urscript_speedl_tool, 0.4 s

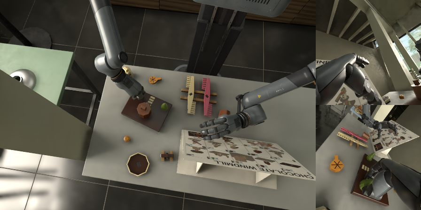R -117 912 355, 3 100 -3, 80 -4 -60, 17, tips 17 27 123, 25 60 125, 6 60 124, -14 43 56. L 166 805 175, -93 34 -14, 27 89 37, 96, tips 17 13 122, 29 -106 123, 6 -107 125, -18 -107 121. Base. Camera 957, -2 95 31, 100 2 0

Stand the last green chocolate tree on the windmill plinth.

speedl(in_tool([0.000, 0.000, 0.000, 0.00, 0.00, 0.00]), a=5) # right
rq_move(196) # right
set_thumb([-0.006, -0.041, 0.008]) # right
set_index([0.003, 0.030, 0.008]) # right
set_middle([0.000, 0.015, 0.003]) # right
set_ring([0.000, 0.000, 0.000]) # right
speedl(in_tool([0.000, 0.000, 0.000, 0.00, 0.00, 0.00]), a=5) # left
rq_move(0) # left
set_thumb([0.000, 0.000, 0.000]) # left
set_index([0.000, 0.000, 0.000]) # left
set_middle([0.000, 0.000, 0.000]) # left
set_ring([0.000, 0.000, 0.000]) # left
set_base([0.000, 0.000, 0.000])
